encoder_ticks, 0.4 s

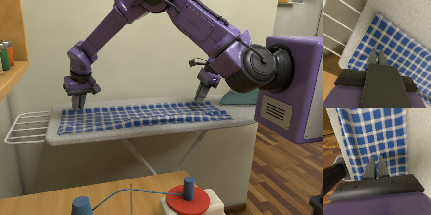R joints 73 -4 107 79 34 104 -44, 468 176 941, 13 29 -95, 99 -3 12, 11. L joints 149 38 -34 81 13 -38 -22, 484 655 940, 34 13 -93, 35 -94 0, 11. Torso joints 726. Camera -472 647 1256, 90 -30 -32, -30 -95 3
2883,2005,3266,2952,2430,3228,1550,11,3739,2476,1665,2974,2197,1616,1800,11,726

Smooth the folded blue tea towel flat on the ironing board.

2795,1899,3342,2763,2406,2943,1535,0,3611,2429,1764,2909,2219,1629,1869,0,726
